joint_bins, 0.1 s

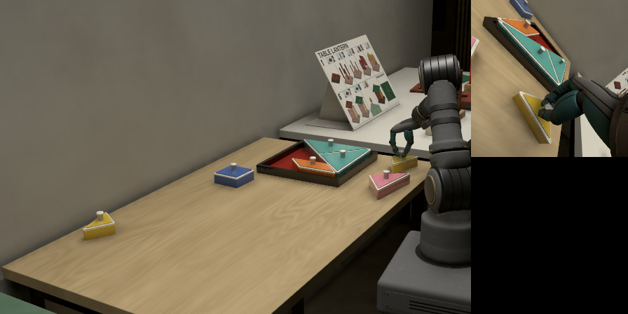R joints 58 25 -22 95 57 56 -98, 283 -428 850, 5 -5 -100, 98 -19 6, 6, tips 13 27 104, 18 45 105, 3 48 106. Torso joints 404. Base. Camera -189 1501 1497, 44 -84 -31, -89 -45 -4

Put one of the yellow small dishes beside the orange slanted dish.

128 127 127 126 126 130 130 0 128 128 128 128 128 128 128 128 128 128 128 128 128
